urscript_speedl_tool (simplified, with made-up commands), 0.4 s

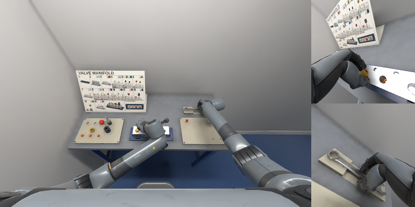R 350 737 524, 0 100 0, 3 0 100, 24, tips 17 26 124, 25 67 125, 6 67 124, -13 40 66. L -63 677 325, 1 100 0, 70 -1 -71, 31, tips 16 -22 124, 26 -70 125, 6 -71 124, -13 -40 67. Base. Head 0 52. Camera 752, 0 78 62, 100 0 0

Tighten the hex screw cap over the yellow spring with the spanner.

right: speedl(in_tool([0.000, 0.000, 0.000, 0.00, 0.00, 0.00]), a=5)
right: rq_move(190)
right: set_thumb([0.000, 0.000, 0.000])
right: set_index([0.000, 0.000, 0.000])
right: set_middle([0.000, 0.000, 0.000])
right: set_ring([0.000, 0.000, 0.000])
left: speedl(in_tool([-0.002, 0.001, 0.000, 0.00, 0.00, -0.06]), a=5)
left: rq_move(171)
left: set_thumb([0.000, 0.000, 0.000])
left: set_index([0.000, 0.000, 0.000])
left: set_middle([0.000, 0.000, 0.000])
left: set_ring([0.000, 0.000, 0.000])
set_base([0.000, 0.000, 0.000])
set_head([0.00, 0.00])
